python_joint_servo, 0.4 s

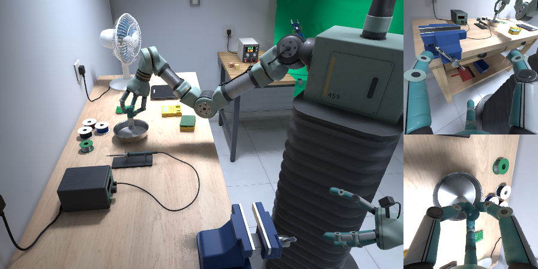R joints 27 41 56 84 135 141 143, 341 -748 1004, 34 -25 -91, 14 -94 32, 21, tips 0 -19 146, 16 10 146, -16 9 146. L joints 8 42 -18 120 -103 67 -123, 395 100 991, 20 -92 -34, -74 -37 57, 142, tips 0 82 147, 71 -41 147, -71 -41 147. Torso joints 455. Camera 996 145 1579, -66 -52 -54, -62 78 0
right.servo_j([0.467, 0.720, 0.985, 1.467, 2.361, 2.455, 2.501])
right.gripper.move(0.021)
right.move_thumb(0.000, -0.019, 0.146)
right.move_index(0.016, 0.010, 0.146)
right.move_middle(-0.016, 0.009, 0.146)
left.servo_j([0.147, 0.727, -0.323, 2.086, -1.791, 1.165, -2.146])
left.gripper.move(0.142)
left.move_thumb(0.000, 0.082, 0.147)
left.move_index(0.071, -0.041, 0.147)
left.move_middle(-0.071, -0.041, 0.147)
torso.move(0.455)

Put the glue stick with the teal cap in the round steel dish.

right.servo_j([0.488, 0.661, 1.040, 1.452, 2.350, 2.362, 2.493])
right.gripper.move(0.006)
right.move_thumb(0.000, -0.009, 0.142)
right.move_index(0.007, 0.005, 0.143)
right.move_middle(-0.004, 0.000, 0.139)
left.servo_j([0.147, 0.727, -0.322, 2.087, -1.791, 1.165, -2.145])
